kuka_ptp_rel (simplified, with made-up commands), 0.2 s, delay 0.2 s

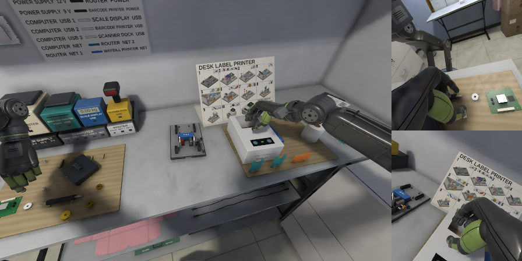R joints 68 59 -67 99 75 -41 22, 575 -215 971, 16 31 -94, 91 32 26, 30, tips 15 24 124, 21 69 126, 4 69 125, -12 70 122, -28 72 109. L joints 96 64 -114 61 109 -115 -146, 352 536 918, -17 21 -96, 83 56 -2, 17, tips 15 -24 124, 15 -69 125, 6 -43 74, -10 -40 66, -22 -39 60. Torso joints 406. Base. Head 0 44. Camera 105 1 1379, 72 0 -69, 0 -100 0

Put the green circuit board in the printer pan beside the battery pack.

R: GRIP(29.7)
L: PTP_REL {A1 -1.76, A2 1.57, A3 -0.94, A4 -0.17, A5 -5.34, A6 3.04, A7 -6.48}
L: GRIP(17.2)
